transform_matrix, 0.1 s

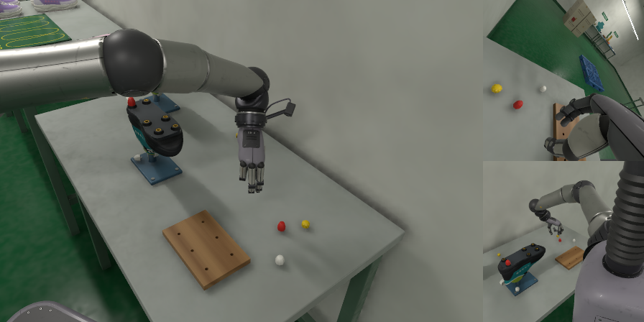R 367 -537 111, 1 2 -100, -92 -39 -2, 27, tips 13 20 104, 20 59 105, 5 59 105, -8 34 55. Base. Camera -194 -743 619, 73 31 -61, 40 -92 2
matrix: 0.387 -0.922 0.012 0.367 -0.922 -0.387 0.016 -0.537 -0.010 -0.017 -1.000 0.111; gripper: 0.027; thumb: 0.013 0.020 0.104; index: 0.020 0.059 0.105; middle: 0.005 0.059 0.105; ring: -0.008 0.034 0.055
base: 0.000 0.000 0.000

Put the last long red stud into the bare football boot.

matrix: 0.614 -0.790 0.010 0.361 -0.790 -0.613 0.011 -0.585 -0.003 -0.015 -1.000 0.078
